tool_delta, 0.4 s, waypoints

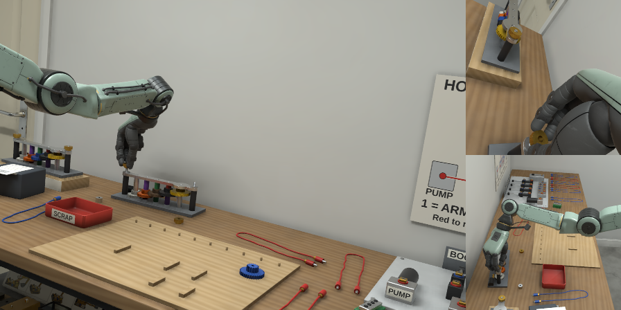R -286 324 1577, 0 100 0, -55 0 83, 16, tips 20 38 149, 31 73 150, 8 73 150, -14 52 67. Base. Camera 439, 2 17 99, 99 -12 0

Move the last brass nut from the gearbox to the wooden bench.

R505458478500500512485t500509498i499495499m500495498r500500500 B500500500
